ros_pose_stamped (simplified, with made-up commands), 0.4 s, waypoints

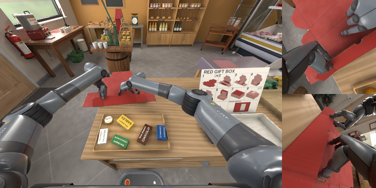R 677 119 836, 35 1 -93, 3 100 2, 72, tips 17 -13 121, 29 107 123, 6 44 75, -13 40 67. L 599 273 858, -62 -8 -78, -77 -9 63, 0, tips 17 -32 122, 23 -45 123, 6 -46 123, -13 -52 119. Base. Head 0 46. Camera 126 -2 1378, 70 0 -72, 0 -100 0
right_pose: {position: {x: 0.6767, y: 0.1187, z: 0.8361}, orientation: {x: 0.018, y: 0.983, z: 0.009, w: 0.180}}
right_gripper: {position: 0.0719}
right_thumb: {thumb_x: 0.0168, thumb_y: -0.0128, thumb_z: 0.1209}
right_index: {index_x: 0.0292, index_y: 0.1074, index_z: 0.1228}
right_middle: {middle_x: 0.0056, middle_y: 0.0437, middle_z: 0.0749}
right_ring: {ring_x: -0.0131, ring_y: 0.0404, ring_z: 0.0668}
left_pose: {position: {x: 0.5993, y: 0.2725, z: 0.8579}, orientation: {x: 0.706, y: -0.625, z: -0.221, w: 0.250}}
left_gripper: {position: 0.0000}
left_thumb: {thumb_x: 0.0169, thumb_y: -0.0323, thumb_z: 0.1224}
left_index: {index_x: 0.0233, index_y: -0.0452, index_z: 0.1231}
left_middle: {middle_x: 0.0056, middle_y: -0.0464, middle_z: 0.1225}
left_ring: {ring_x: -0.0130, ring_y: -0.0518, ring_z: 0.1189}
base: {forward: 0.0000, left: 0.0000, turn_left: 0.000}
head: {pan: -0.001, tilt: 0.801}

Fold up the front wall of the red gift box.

right_pose: {position: {x: 0.6767, y: 0.1187, z: 0.8220}, orientation: {x: 0.019, y: 0.984, z: 0.009, w: 0.175}}
right_gripper: {position: 0.0570}
right_thumb: {thumb_x: 0.0216, thumb_y: -0.0090, thumb_z: 0.1218}
right_index: {index_x: 0.0293, index_y: 0.1079, index_z: 0.1217}
right_middle: {middle_x: 0.0056, middle_y: 0.0440, middle_z: 0.0751}
right_ring: {ring_x: -0.0131, ring_y: 0.0404, ring_z: 0.0671}
left_pose: {position: {x: 0.6005, y: 0.2737, z: 0.8554}, orientation: {x: 0.707, y: -0.627, z: -0.215, w: 0.244}}
left_thumb: {thumb_x: 0.0209, thumb_y: -0.0591, thumb_z: 0.1116}
left_index: {index_x: 0.0213, index_y: -0.0234, index_z: 0.1102}
left_middle: {middle_x: 0.0056, middle_y: -0.0446, middle_z: 0.1215}
left_ring: {ring_x: -0.0132, ring_y: -0.0516, ring_z: 0.1188}
base: {forward: 0.0001, left: 0.0000, turn_left: 0.000}
